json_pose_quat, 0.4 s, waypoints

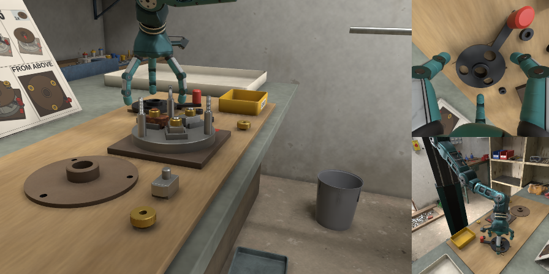R 623 114 51, 0 0 -100, -77 64 0, 124, tips 0 -70 153, 61 35 153, -61 35 153. Base. Camera 21 681 237, 58 -74 -34, -78 -62 2
{"arm": {"position": [0.623, 0.114, 0.051], "rotation": [0.002, 0.422, -0.906, -0.001], "gripper": 0.124, "thumb": [0.000, -0.070, 0.153], "index": [0.061, 0.035, 0.153], "middle": [-0.061, 0.035, 0.153]}, "base": [0.000, 0.000, 0.000]}

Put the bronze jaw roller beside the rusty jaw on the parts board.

{"arm": {"position": [0.617, 0.120, 0.091], "rotation": [0.003, 0.423, -0.906, 0.000], "gripper": 0.098, "thumb": [0.000, -0.057, 0.153], "index": [0.049, 0.029, 0.153], "middle": [-0.048, 0.027, 0.153]}}
